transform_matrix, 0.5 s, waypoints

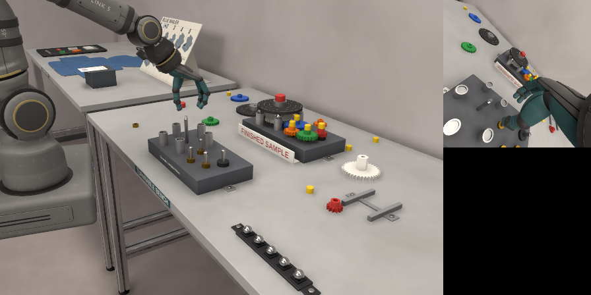R 427 84 158, 1 0 -100, 99 13 1, 41, tips 13 12 105, 18 66 105, 4 66 106. Base. Camera 205 -860 457, 28 87 -40, 95 -31 0
matrix: -0.131 0.991 0.005 0.427 0.991 0.131 -0.001 0.084 -0.001 0.005 -1.000 0.158; gripper: 0.041; thumb: 0.013 0.012 0.105; index: 0.018 0.066 0.105; middle: 0.004 0.066 0.106
base: 0.000 0.000 0.000

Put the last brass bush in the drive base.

matrix: -0.311 0.950 0.001 0.383 0.950 0.311 0.005 0.196 0.004 0.003 -1.000 0.159; thumb: 0.013 0.011 0.105
